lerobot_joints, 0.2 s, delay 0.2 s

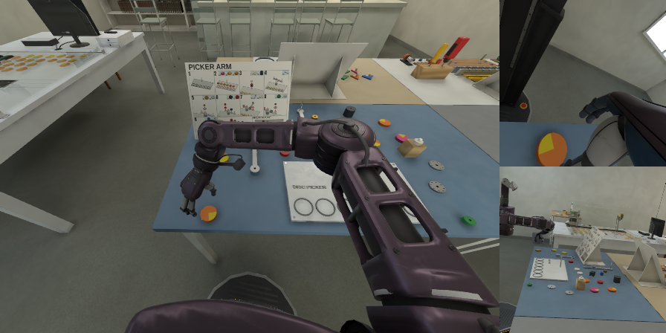R joints 89 -5 -98 85 125 -68 -72, 317 184 85, 0 0 -100, -88 47 0, 63, tips 13 2 105, 20 78 106, 5 79 105, -8 33 55, -18 33 50. Torso joints 637. Base. Camera 126 14 512, 62 12 -78, 19 -98 0
{"j1.pos": 88.8, "j2.pos": -4.6, "j3.pos": -97.6, "j4.pos": 84.6, "j5.pos": 124.9, "j6.pos": -67.6, "j7.pos": -71.9, "grip.pos": 78, "thumb_x.pos": 12.8, "thumb_y.pos": 2.3, "thumb_z.pos": 105.0, "index_x.pos": 19.7, "index_y.pos": 77.7, "index_z.pos": 105.5, "middle_x.pos": 5.2, "middle_y.pos": 78.6, "middle_z.pos": 105.3, "ring_x.pos": -8.4, "ring_y.pos": 33.5, "ring_z.pos": 55.2, "little_x.pos": -17.8, "little_y.pos": 32.8, "little_z.pos": 49.8, "t1.pos": 636.6, "forward.pos": 0.0, "left.pos": 0.0, "turn_left.pos": 0.0}

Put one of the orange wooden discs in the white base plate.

{"j1.pos": 83.7, "j2.pos": -4.6, "j3.pos": -96.9, "j4.pos": 83.6, "j5.pos": 119.6, "j6.pos": -68.2, "j7.pos": -71.8, "grip.pos": 81, "thumb_x.pos": 12.7, "thumb_y.pos": 0.3, "thumb_z.pos": 104.6, "index_x.pos": 19.7, "index_y.pos": 78.8, "index_z.pos": 105.6, "middle_x.pos": 5.2, "middle_y.pos": 77.9, "middle_z.pos": 105.3, "ring_x.pos": -8.5, "ring_y.pos": 33.5, "ring_z.pos": 55.0, "little_x.pos": -17.4, "little_y.pos": 32.8, "little_z.pos": 50.3, "t1.pos": 637.3, "forward.pos": 0.0, "left.pos": 0.0, "turn_left.pos": 0.0}
